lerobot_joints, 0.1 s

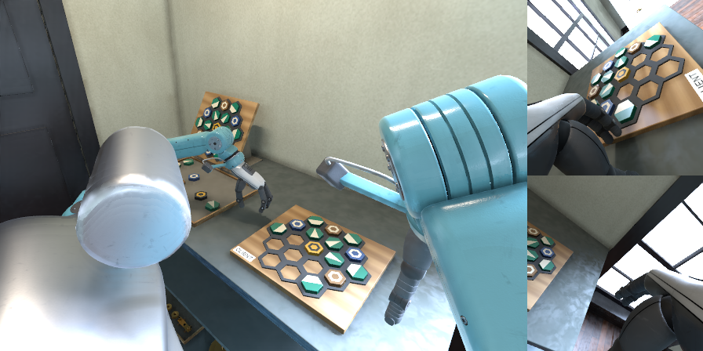R joints 155 59 -64 107 99 -115 50, 481 -297 296, 0 0 -100, 100 0 0, 96, tips 15 -12 123, 21 106 124, 4 106 125. L joints 121 65 -76 111 101 -69 -4, 583 231 71, 1 0 -100, -62 78 -1, 49, tips 15 -15 125, 21 -78 125, 4 -79 125. Torso joints 29. Base. Camera 199 -374 550, 51 73 -46, 83 -56 3
{"right_j1.pos": 154.9, "right_j2.pos": 59.1, "right_j3.pos": -64.5, "right_j4.pos": 106.9, "right_j5.pos": 99.4, "right_j6.pos": -115.5, "right_j7.pos": 50.2, "right_grip.pos": 100, "right_thumb_x.pos": 15.1, "right_thumb_y.pos": -11.9, "right_thumb_z.pos": 123.1, "right_index_x.pos": 21.2, "right_index_y.pos": 105.6, "right_index_z.pos": 124.3, "right_middle_x.pos": 4.1, "right_middle_y.pos": 106.2, "right_middle_z.pos": 125.3, "left_j1.pos": 121.4, "left_j2.pos": 64.6, "left_j3.pos": -76.3, "left_j4.pos": 111.0, "left_j5.pos": 101.3, "left_j6.pos": -69.2, "left_j7.pos": -3.8, "left_grip.pos": 51, "left_thumb_x.pos": 14.8, "left_thumb_y.pos": -14.7, "left_thumb_z.pos": 124.5, "left_index_x.pos": 21.1, "left_index_y.pos": -78.3, "left_index_z.pos": 125.3, "left_middle_x.pos": 3.7, "left_middle_y.pos": -78.7, "left_middle_z.pos": 125.2, "t1.pos": 29.3, "forward.pos": 0.0, "left.pos": 0.0, "turn_left.pos": 0.0}

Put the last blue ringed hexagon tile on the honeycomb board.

{"right_j1.pos": 154.9, "right_j2.pos": 59.0, "right_j3.pos": -64.5, "right_j4.pos": 106.9, "right_j5.pos": 99.4, "right_j6.pos": -115.5, "right_j7.pos": 50.2, "right_grip.pos": 100, "right_thumb_x.pos": 15.0, "right_thumb_y.pos": -11.9, "right_thumb_z.pos": 123.1, "right_index_x.pos": 21.2, "right_index_y.pos": 105.6, "right_index_z.pos": 124.3, "right_middle_x.pos": 4.0, "right_middle_y.pos": 106.1, "right_middle_z.pos": 125.3, "left_j1.pos": 120.1, "left_j2.pos": 71.8, "left_j3.pos": -74.4, "left_j4.pos": 109.7, "left_j5.pos": 103.2, "left_j6.pos": -71.3, "left_j7.pos": -8.1, "left_grip.pos": 51, "left_thumb_x.pos": 14.5, "left_thumb_y.pos": -15.0, "left_thumb_z.pos": 124.5, "left_index_x.pos": 21.2, "left_index_y.pos": -78.1, "left_index_z.pos": 125.3, "left_middle_x.pos": 3.7, "left_middle_y.pos": -79.1, "left_middle_z.pos": 125.2, "t1.pos": 29.3, "forward.pos": 0.0, "left.pos": 0.1, "turn_left.pos": 0.0}
